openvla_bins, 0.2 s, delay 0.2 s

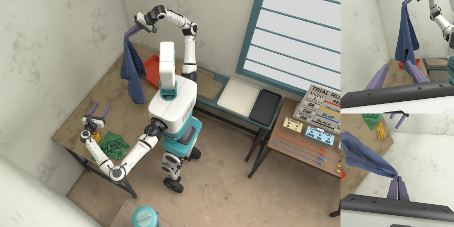R -263 -483 1574, -80 34 50, -59 -25 -77, 4. L -434 -55 1658, 23 -73 64, 97 18 -15, 70. Base. Camera 2596, -4 -52 -85

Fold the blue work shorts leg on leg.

128 128 128 128 128 128 0 128 128 128 128 128 128 140 128 128 128
